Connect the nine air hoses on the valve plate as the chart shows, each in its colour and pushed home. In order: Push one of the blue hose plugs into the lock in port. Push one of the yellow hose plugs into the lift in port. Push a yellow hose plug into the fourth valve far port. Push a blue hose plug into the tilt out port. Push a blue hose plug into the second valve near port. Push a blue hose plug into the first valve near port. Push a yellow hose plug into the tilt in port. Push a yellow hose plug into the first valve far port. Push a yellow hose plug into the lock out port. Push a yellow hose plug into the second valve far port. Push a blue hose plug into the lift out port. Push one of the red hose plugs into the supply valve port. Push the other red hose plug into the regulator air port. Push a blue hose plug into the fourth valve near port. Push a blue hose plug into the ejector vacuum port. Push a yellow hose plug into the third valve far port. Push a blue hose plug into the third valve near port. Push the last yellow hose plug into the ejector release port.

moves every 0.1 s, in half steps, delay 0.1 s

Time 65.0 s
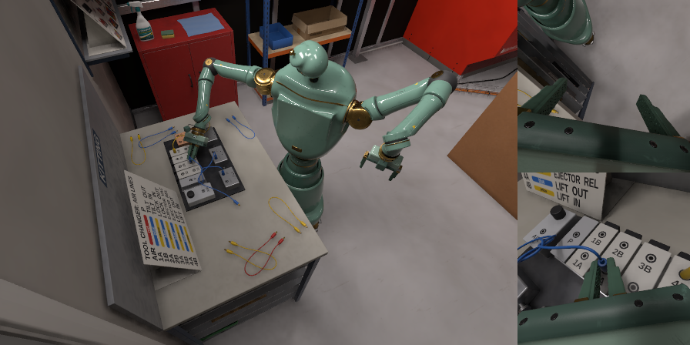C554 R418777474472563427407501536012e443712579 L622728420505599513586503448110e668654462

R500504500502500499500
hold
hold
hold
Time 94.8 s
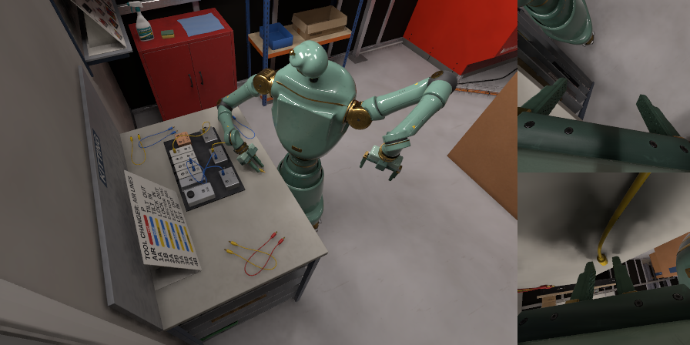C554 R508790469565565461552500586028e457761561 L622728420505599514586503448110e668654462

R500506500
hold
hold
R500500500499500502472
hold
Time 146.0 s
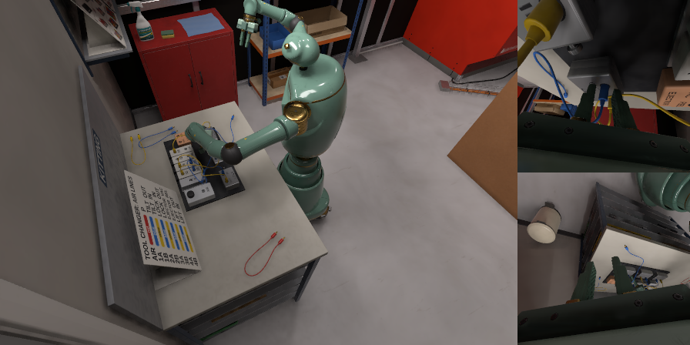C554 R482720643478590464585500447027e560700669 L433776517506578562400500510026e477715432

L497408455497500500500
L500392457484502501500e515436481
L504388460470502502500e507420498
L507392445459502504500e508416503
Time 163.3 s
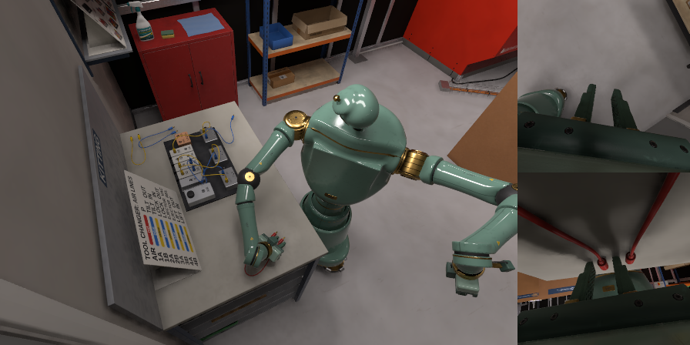C554 R528792372552566554428500569029e494726409 L656720305537592486465500406026e693677355

hold
hold
hold
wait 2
R500478502
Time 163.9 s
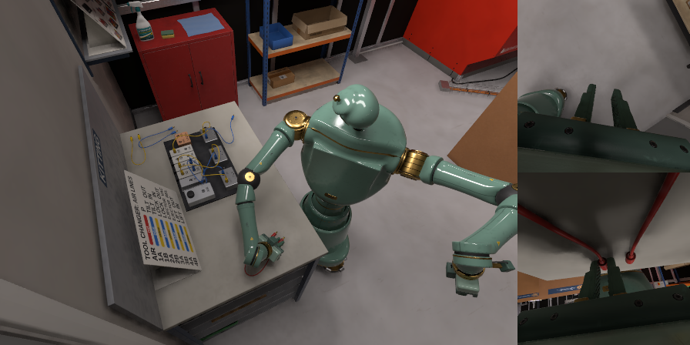C554 R528791372552566554428500569013e494726409 L656720305537592486465500406026e693677355

R500454502
R495420506506504505500
R489396511511508511500
R478388520516512522500
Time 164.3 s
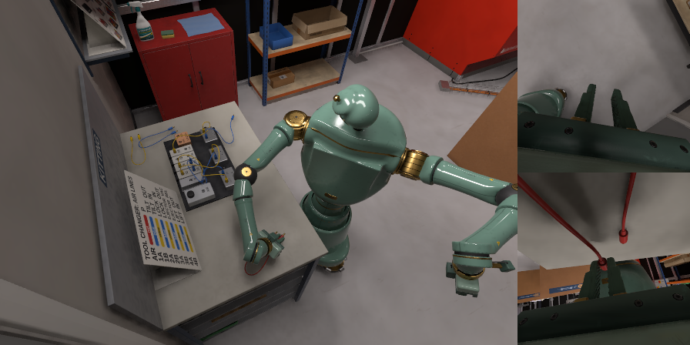C554 R526777373551566555430495571013e489717411 L656720305537592486465500406026e693677355

R467392528521518528500
R449404539525522533500
R436420547526524535500
R425440556528524539500
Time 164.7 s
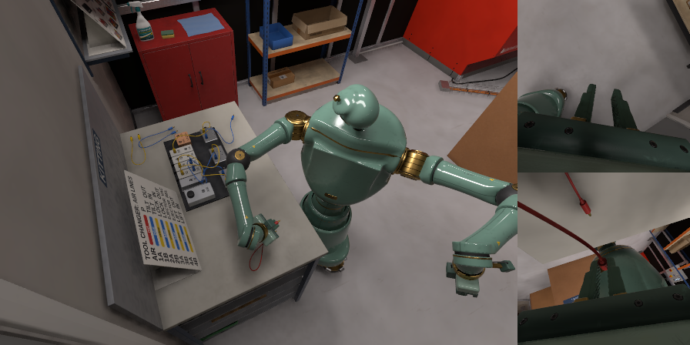C554 R518759379545569557443473577013e484705416 L656721305537592486465500406026e693677355

R419456559528526541500
R415472563525528543500
R413482563523528545500
R413488563523528545500
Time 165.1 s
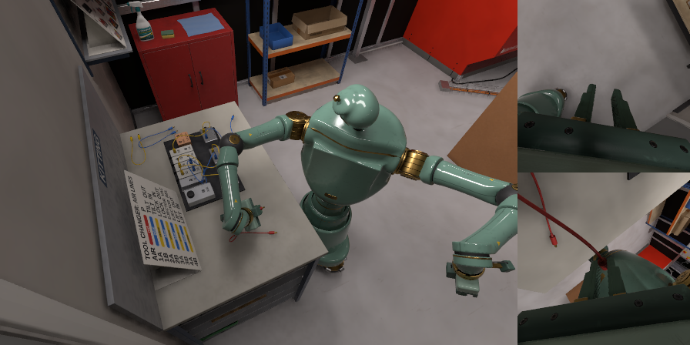C554 R499750392534570562475443578013e477693428 L656720305537592486465500406026e693677355

R415490563523528547500
R415490563521530549500
R413490563519530548500
R413490561517530548500
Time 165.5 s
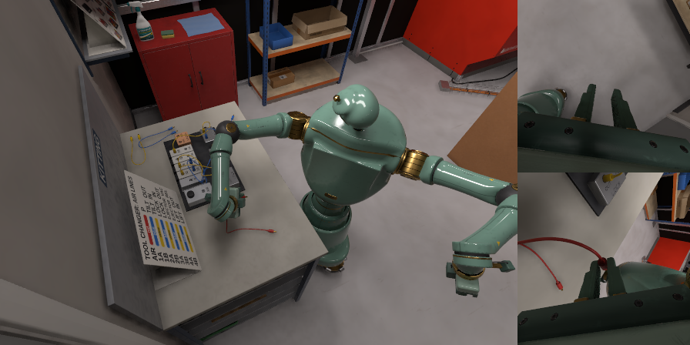C554 R484748403526571566508431572013e474688436 L656721305537592486465500406026e693677355

R413490561517530550500
R415490561515530550500
R413490563513528550500
R413492563510528551500
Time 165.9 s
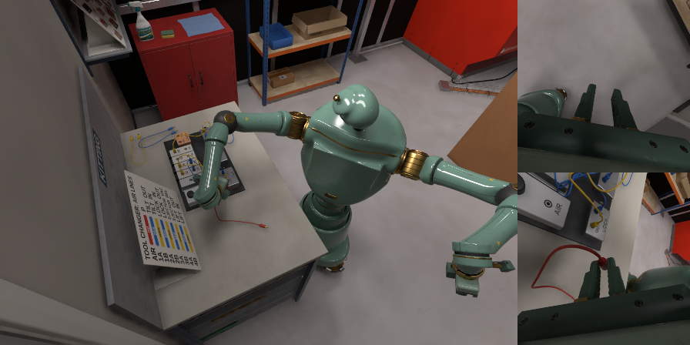C554 R466746416516571568546433559013e473684444 L656721305537592486465500406026e693677355

R413492563510528551500e489502545
R410492565508530551500e485514549
R408492564507530549500e487516547
R408500566505528549500e485522541
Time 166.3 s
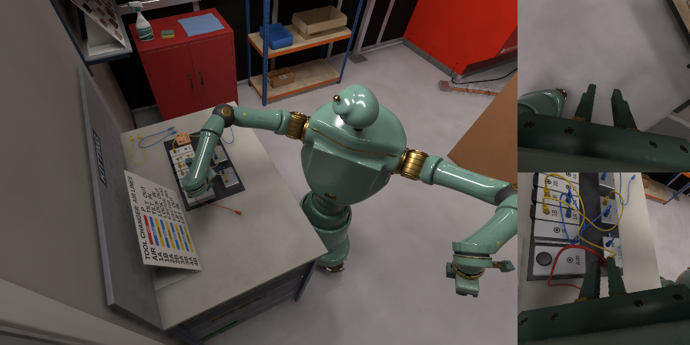C554 R447744429505571570578453542013e470684454 L656720305537592486465500406026e693677355

R410514566505526549500
R413534563503524547500
R419554557501524542500
R437576545500522538500
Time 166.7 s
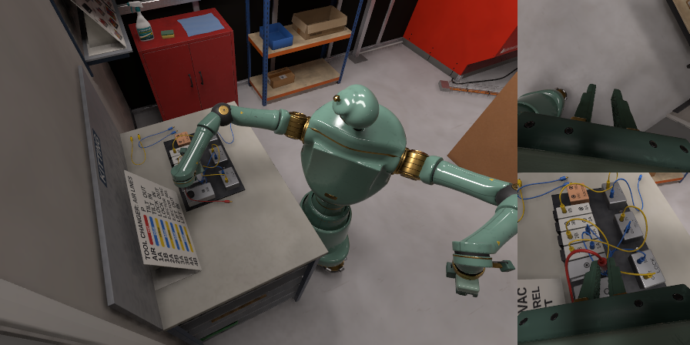C554 R427751443494569572596484523013e467692463 L656720305537592486465500406026e693677356

R454588531498516532500
R472584519500510522500
R485570512
R495552506500502504500
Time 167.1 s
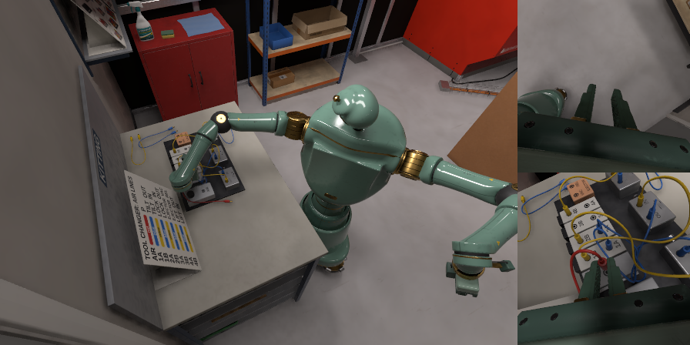C554 R421767447489568573599500515013e465703463 L656720305537592486465500406026e693677355

R498534504
R500516502
hold
hold
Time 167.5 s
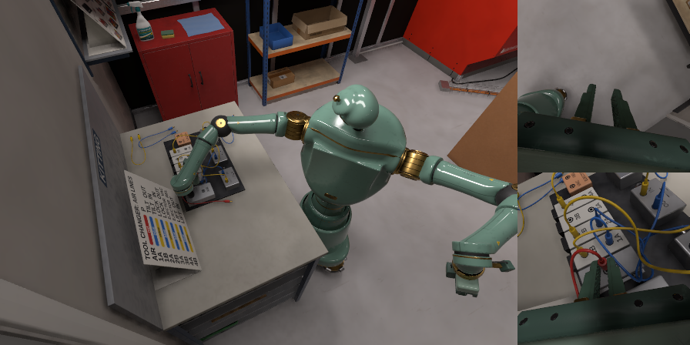C554 R421772448489568573599500515013e465705463 L656720305537592486465500406026e693677355

hold
hold
hold
hold
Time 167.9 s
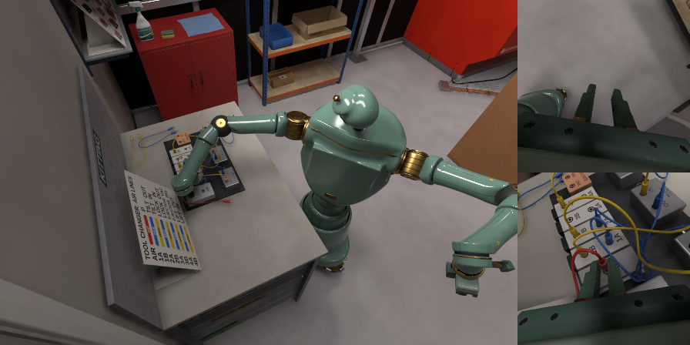C554 R421772448489568573599500515013e465705463 L656720305537592486465500406026e693677355

hold
hold
hold
hold
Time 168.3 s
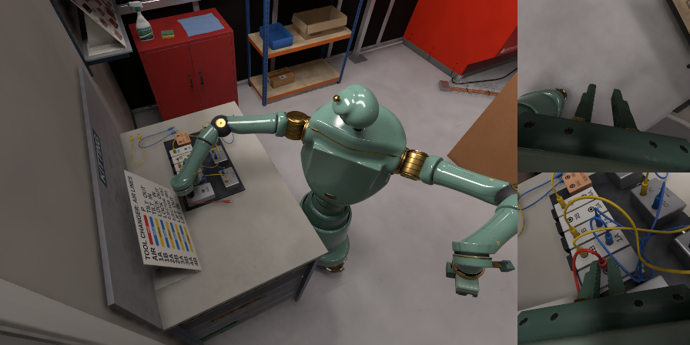C554 R421772448489568573599500515013e465705463 L656720305537592486465500406026e693677355

R502506502502500502500
R502514502504502502500
R500514502
R500510502
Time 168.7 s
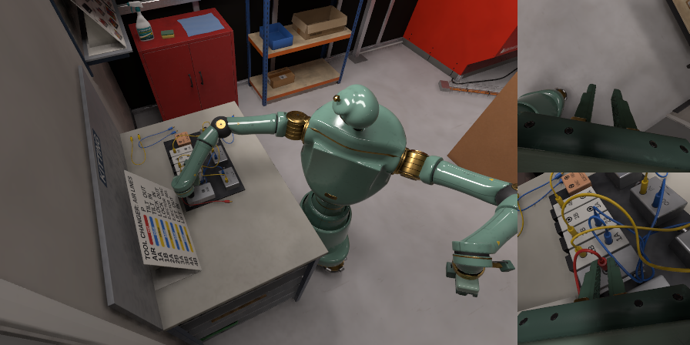C554 R421774448489567574599501514013e465706462 L656720305537592486465500406026e693677355

R500510500
R502512502
R502510500500500502500
hold
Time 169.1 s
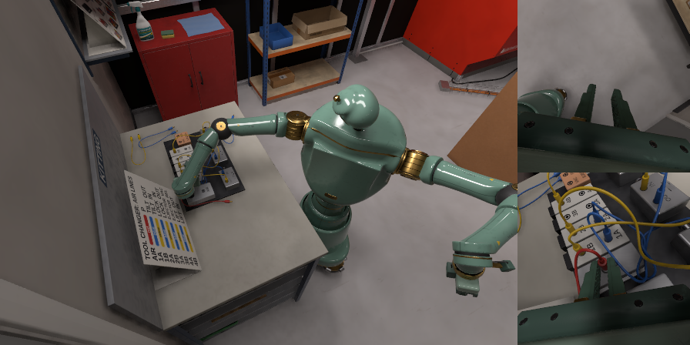C554 R421776448488566574599502514013e465708461 L656721305537592486465500406026e693677355

hold
hold
R500508502
R500518504
R500522502
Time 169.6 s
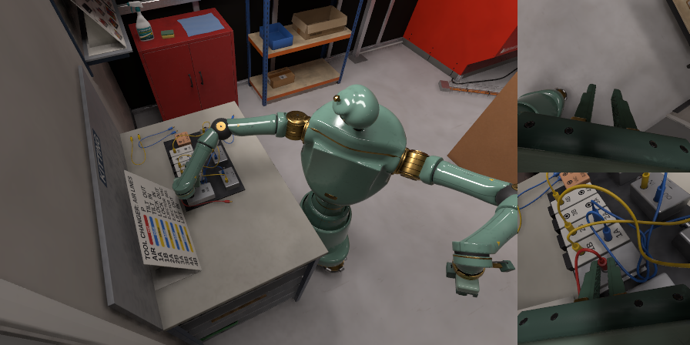C554 R421777448488566574599502514013e465709460 L656720305537592486465500406026e693677355

R500524504
hold
hold
R500510504
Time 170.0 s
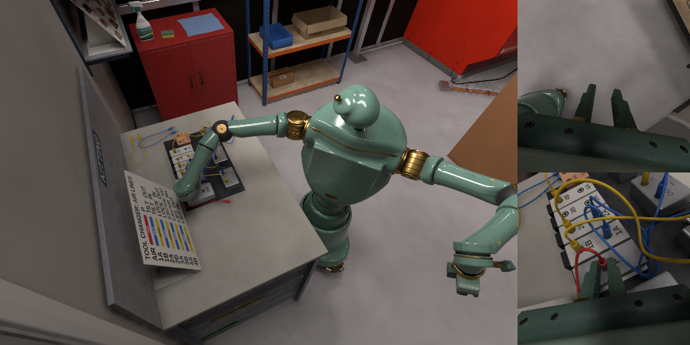C554 R421778448488565575599503514013e465710459 L656721305536592486465500406026e693677355

R500504504
R500504504496500498500
hold
hold
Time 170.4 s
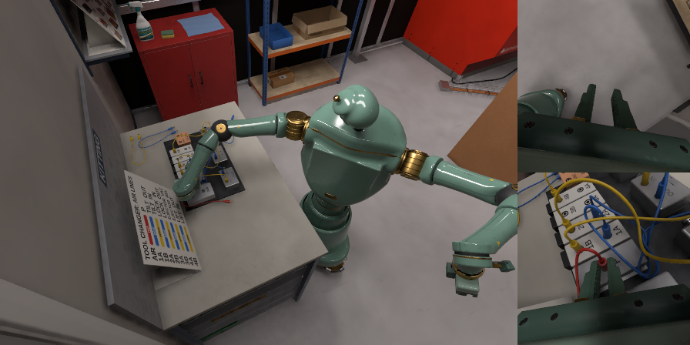C554 R421778448488566574599502514013e465709460 L656721305537592486465500406026e693677355

R500500504
R500498504498500500514
hold
hold
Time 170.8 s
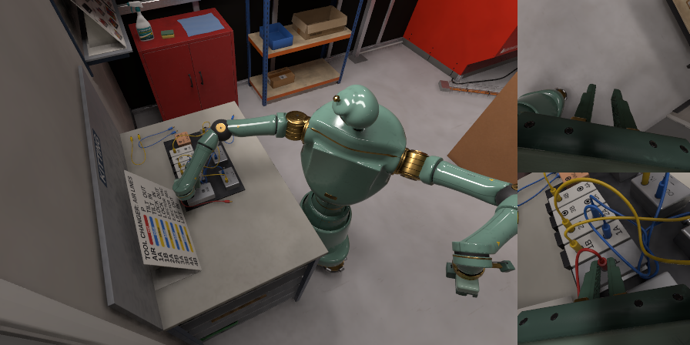C554 R421778448488567574599502514026e465709460 L656721305537592486465500406026e693677355

R500498500
hold
hold
hold
R504482486
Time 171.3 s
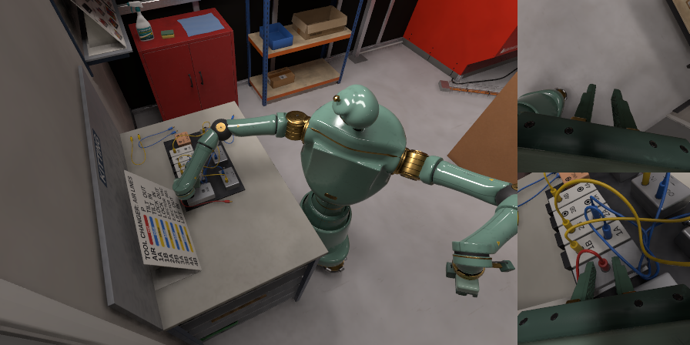C554 R421778448488567573599502514027e465709461 L656720305537592486465500406026e693677355

R508464469
R511434457500498498500
R513408455497496492505
R524390464489488471500
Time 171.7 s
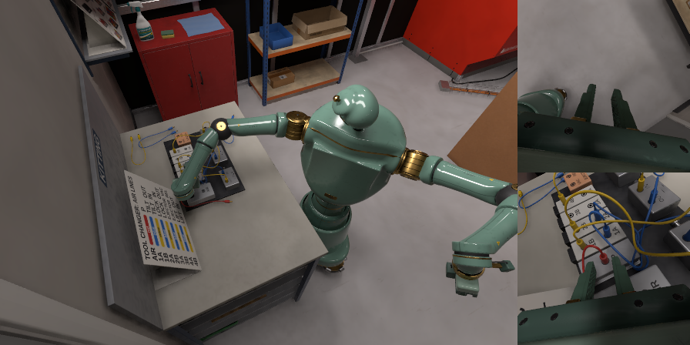C554 R422768441488567573599501515027e465705458 L656720305537592486465500406026e693677355

R537388478481478450496
R557406480473470437500
R577432476467466434500e505462543
R590464470463462436500
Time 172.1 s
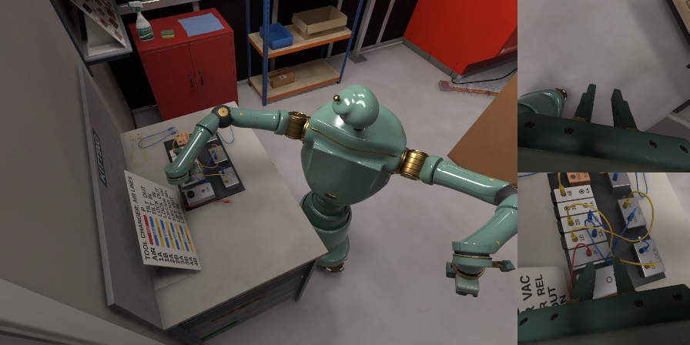C554 R431748435503579561590471533028e467691461 L656720305537592486465500406026e693677355

R594490468460460439500
R592512468456458443500
R588530470452458446500
R580550473447458452500
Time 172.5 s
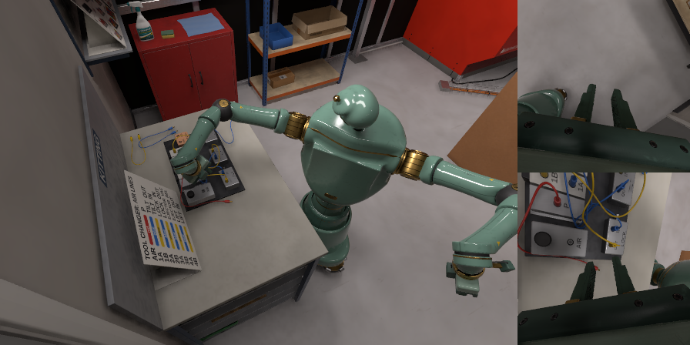C554 R450747428524588540558454567028e467692471 L656720305537592486465500406026e693677355

R567568477445458456500
R552586482440458459500
R540600484439460465500
R527604489445466474500
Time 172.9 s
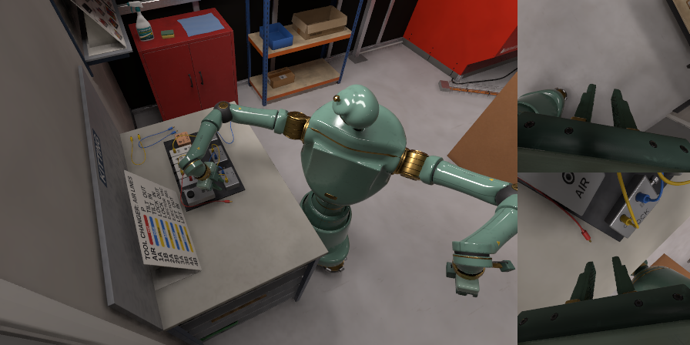C554 R464765423545588512516478596028e466705483 L656720305537592486465500406026e693677355

R517600494452474481500
R506580497469486491500
R502554500486494496500
R500526500
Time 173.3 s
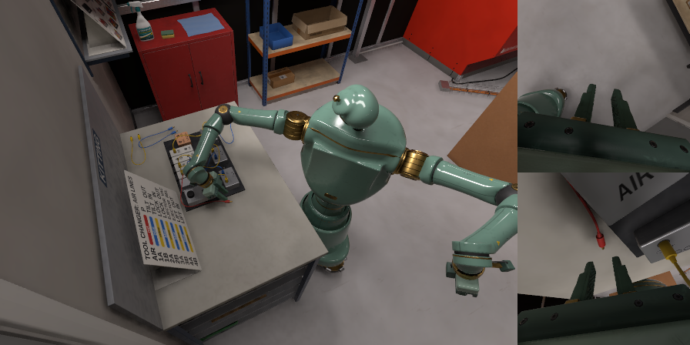C554 R466781422553585499502500600028e467709485 L656720305537592486465500406026e693677355

hold
R500502500
hold
R500502502500502500500
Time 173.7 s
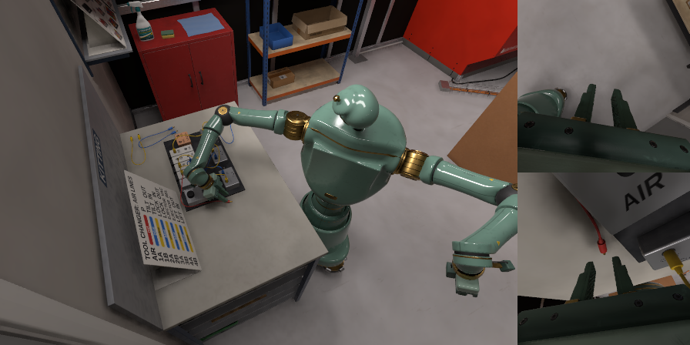C554 R466783422553585499502500600028e466710484 L656720305537592486465500406026e693677355

R500516504500504500500
R500534504500508500500
R500538502
R498534502
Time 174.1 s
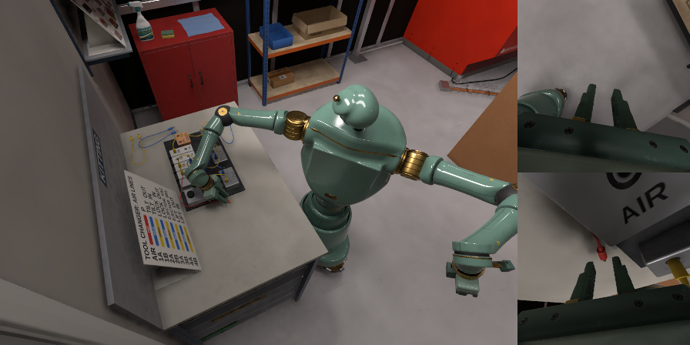C554 R466788423553585497505500600028e466711484 L656720305537592486465500406026e693677355

R498524502
R500514500
R500506500
hold
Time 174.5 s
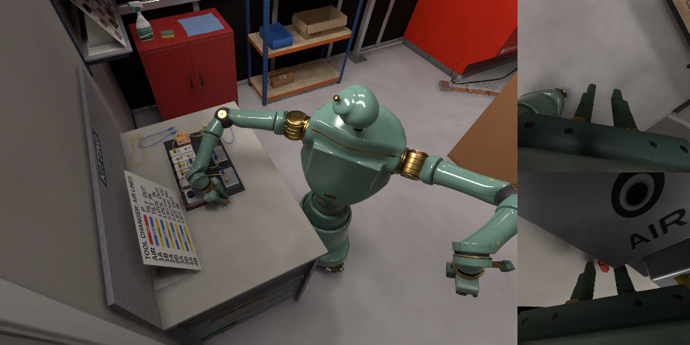C554 R466792423553585497505500600028e466712482 L656720305537592486465500406026e693677355

hold
R500500502500500500473
hold
hold
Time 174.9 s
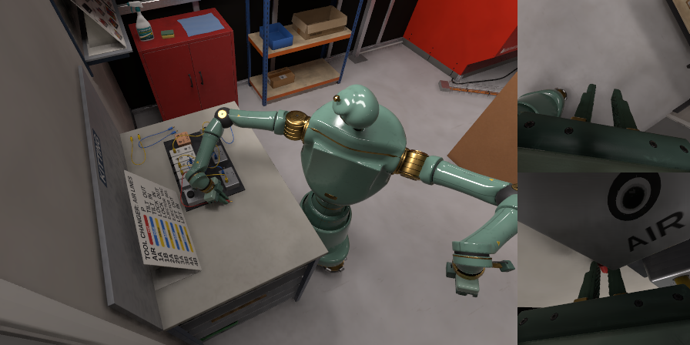C554 R466792423553585497506500600013e466712482 L656720305537592486465500406026e693677355

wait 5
R502500500
hold
hold
hold
R502480500
R502454500504502502500
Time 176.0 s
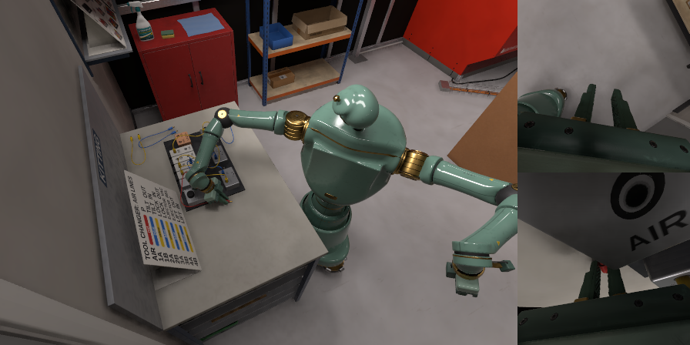C554 R466792423553585497505500600012e466712483 L656720305537592486465500406026e693677355

R500422500515506508500
R502404502530512515500
R500398502544518523500e495464487
R498400504549524528500
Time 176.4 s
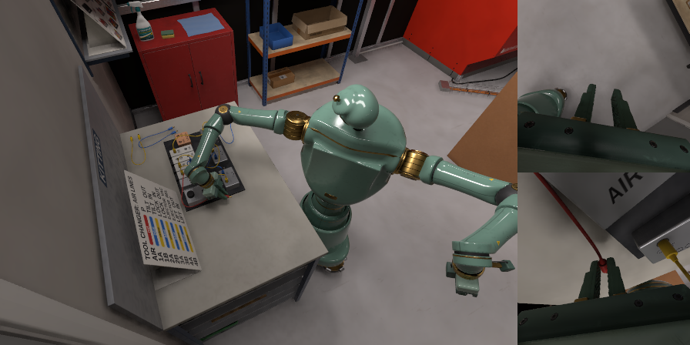C554 R466778423548588503510490599012e467709485 L656720305537592486465500406026e693677355

R493402505551526534500
R489408507550526538500
R481412508548526542500
R471416511545528545500
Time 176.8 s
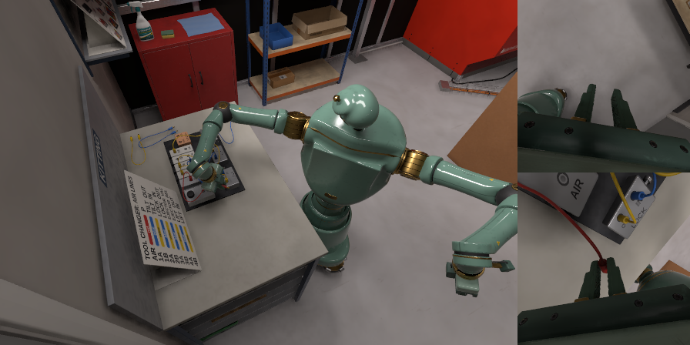C554 R464756424526592531537461585012e466698476 L656720305537592486465500406026e693677355

R454430515543528551500
R439448519540526553500
R427480524536524556500
R421510525534522558500
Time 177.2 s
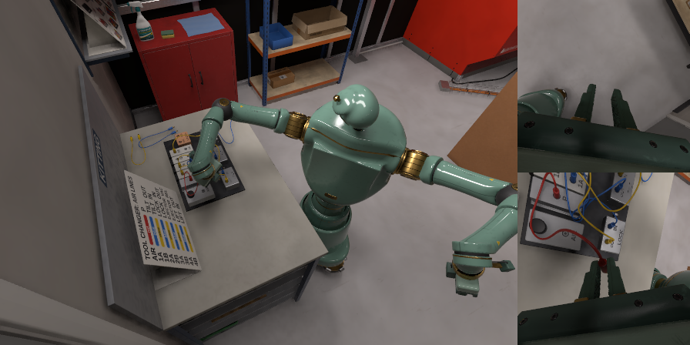C554 R455744427505586551563457565012e467689469 L656720305537592486465500406026e693677355

R429544522530520560500
R446568516526518559500
R462582512520514557500
R477584508517510550500
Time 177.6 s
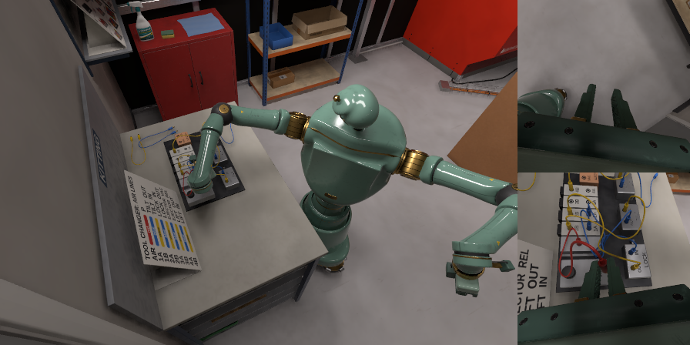C554 R440753431479568571587480545012e467692458 L656720305537592486465500406026e693677355

R487578505510506537500
R494568501505504525500
R498550502502502514500
R500534502
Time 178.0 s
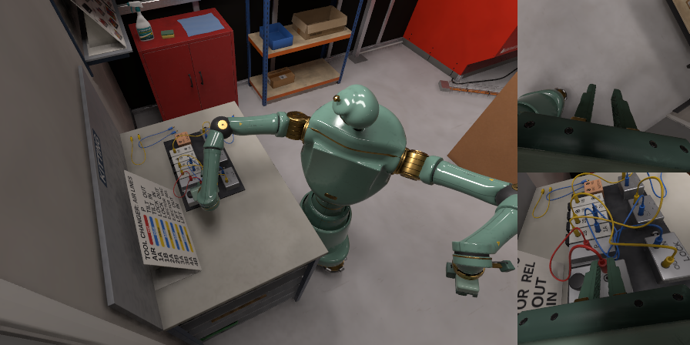C554 R438767432468556576591498540012e467700452 L656720305537592486465500406026e693677355

R500516502
hold
hold
hold
